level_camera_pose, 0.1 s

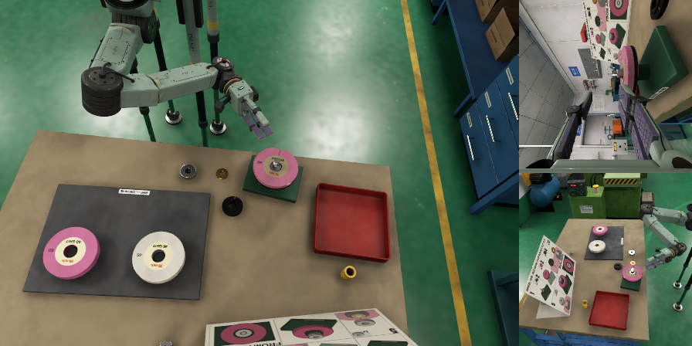R 69 828 614, 52 -4 -85, 6 100 -1, 44. Camera 951, 6 87 49, 100 -7 0
R517707403552496415506600499044

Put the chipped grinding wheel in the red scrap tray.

R514709403546500411501600500044
